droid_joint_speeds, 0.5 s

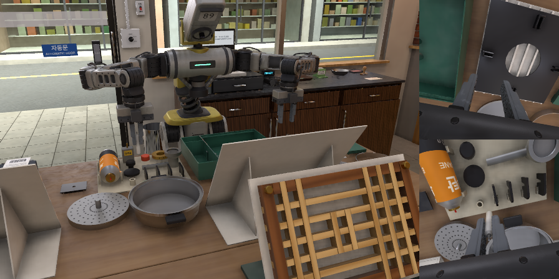R joints 88 57 -80 85 -92 98 -151, 489 -344 156, 0 0 -100, 1 100 0, 11. L joints 86 57 -81 108 90 -96 51, 423 247 145, 0 0 -100, 1 100 0, 40. Torso joints 382. Base. Camera 1559 -443 564, -89 29 -36, 31 95 -1

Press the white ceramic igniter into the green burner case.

[-0.02, -0.30, 0.02, 0.27, 0.02, 0.02, 0.57, 0.94, 0.00, 0.00, 0.00, 0.00, 0.00, 0.00, 0.00, 0.64, 0.000, 0.000, 0.000, 0.000]
